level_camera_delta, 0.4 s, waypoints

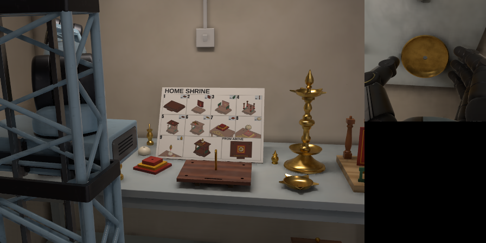R -596 475 1723, 0 100 0, -99 0 17, 110, tips 0 -67 176, 30 66 179, 0 66 179, -30 66 179. Camera 521, -1 25 97, 100 2 0

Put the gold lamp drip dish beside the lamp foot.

R500500500500500500528t500485500i500515499m500514499r500515499
